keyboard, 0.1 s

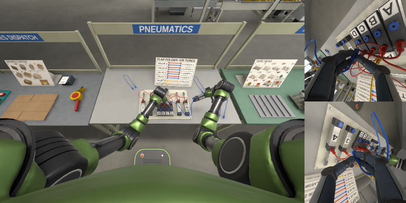R 357 718 436, -65 76 1, -65 -56 -52, 2, tips 0 -8 144, 12 9 146, -12 13 147. L 137 787 430, 57 82 -5, -62 47 63, 2, tips 0 10 144, 12 -11 147, -12 -8 146. Base. Head 0 60. Camera 937, 0 87 50, 100 0 0

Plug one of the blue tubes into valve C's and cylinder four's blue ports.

R> a1 f18 s9 i5 l1 x2 L> f5 s1 i4 l1 x2
